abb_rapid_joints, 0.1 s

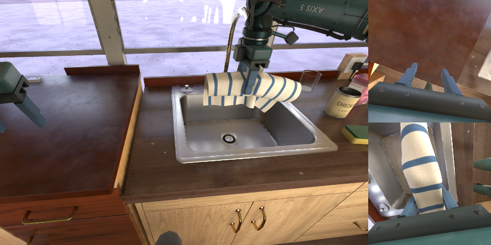R joints 115 30 -108 67 -69 94 -57, 564 -221 1096, 0 0 -100, -100 -1 0, 51. L joints 143 66 -121 119 -76 90 -121, 402 301 1115, 24 5 -97, 19 -98 -1, 60. Torso joints 388. Base. Camera 116 -8 1327, 78 -6 -63, -8 -100 0
T_ROB_R: MoveAbsJ [115.1,30.4,-108.2,66.6,-68.7,94.0,-57.1], vmax, fine, tool0;
T_ROB_R: g_MoveTo 50.5;
T_ROB_L: MoveAbsJ [143.5,65.7,-121.2,119.2,-75.9,89.6,-120.7], vmax, fine, tool0;
T_ROB_L: g_MoveTo 60.0;
Set_torso [388.2];
Set_base [0.0,0.0,0.0];

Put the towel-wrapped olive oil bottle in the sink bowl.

T_ROB_R: MoveAbsJ [115.3,30.3,-108.1,66.6,-68.7,94.2,-57.0], vmax, fine, tool0;
T_ROB_R: g_MoveTo 41.1;
T_ROB_L: MoveAbsJ [143.5,65.9,-121.2,119.3,-75.9,89.7,-120.8], vmax, fine, tool0;
Set_base [-0.6,-10.4,0.1];
